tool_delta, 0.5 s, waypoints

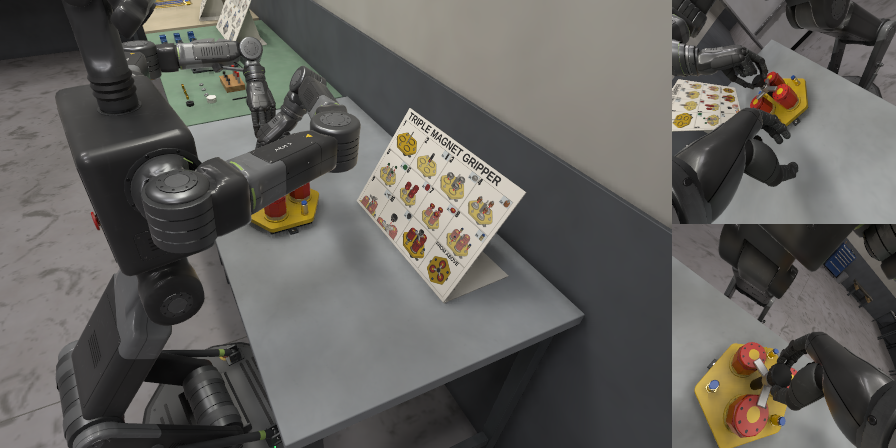R -157 625 975, 0 100 -1, -91 0 -42, 32, tips 14 22 124, 24 69 125, 6 70 126, -10 42 56, -22 42 51. L -236 637 1196, 0 100 0, -29 0 96, 38, tips 15 -20 124, 24 -74 125, 6 -73 125, -10 -40 66, -22 -39 60. Base. Camera 1597, 0 65 76, 100 0 0

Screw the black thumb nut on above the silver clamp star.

R501499502500499611485t502521495i499490497m499488496r500500500l500500500 L500500500500500500501t500500500i500500500m500500500r500500499l500500500 B500500500
